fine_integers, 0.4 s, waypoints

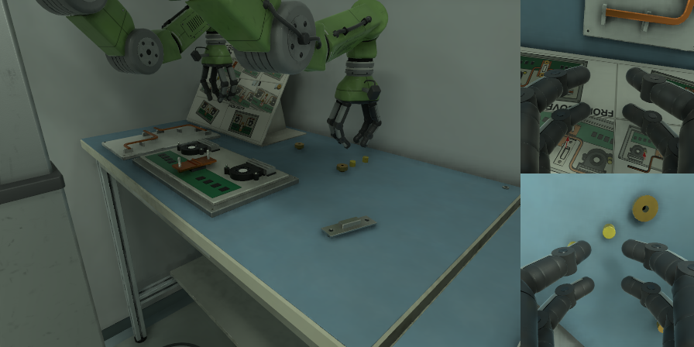R 541 -119 49, -1 0 -100, -87 50 1, 25, tips 18 -21 147, 18 20 147, -18 20 146, -18 -20 146. L 460 316 108, 1 0 -100, -12 99 0, 29, tips 18 23 146, 18 -22 147, -18 -23 146, -18 23 146. Base. Camera -115 -557 283, 59 70 -39, 76 -65 -1
54093,-11885,4911,15735,-27105,-55,2506,1845,-2073,14676,1842,2033,14670,-1842,2037,14626,-1842,-2037,14643,46014,31583,10793,-1943,31305,2,2937,1843,2296,14641,1842,-2241,14670,-1842,-2276,14650,-1842,2254,14624,0,0,0

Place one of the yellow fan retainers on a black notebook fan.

54061,-11807,4373,15739,-27176,0,2587,1845,-2032,14642,1842,2071,14666,-1842,2098,14640,-1842,-2095,14656,45977,31594,10802,-1943,31302,-8,2941,1843,2303,14639,1842,-2260,14671,-1842,-2230,14648,-1842,2275,14642,-7,-1,1
